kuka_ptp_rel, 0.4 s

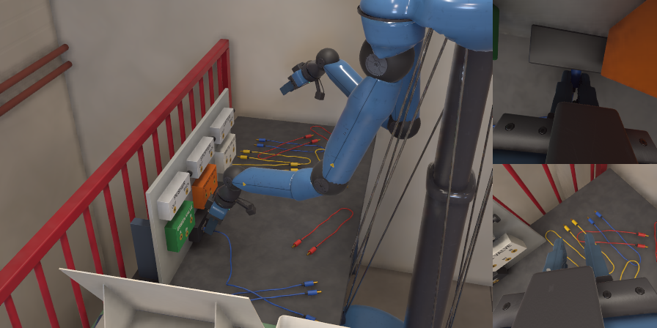R joints 28 -16 136 0 -72 0, 427 -402 334, 66 -35 -67, -47 -88 0, 28. L joints -18 12 64 -9 -54 21, 563 83 58, 41 -1 -91, -2 -100 0, 12. Torso joints 831. Base. Camera 32 1381 1157, 25 -81 -53, -96 -28 -3

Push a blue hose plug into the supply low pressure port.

R: PTP_REL {A1 0.18, A2 -0.09, A3 0.10, A4 0.16, A5 0.02, A6 -0.14}
L: PTP_REL {A1 -0.25, A2 -0.78, A3 0.98, A4 -0.02, A5 -0.35, A6 0.18}
L: GRIP(0.0)
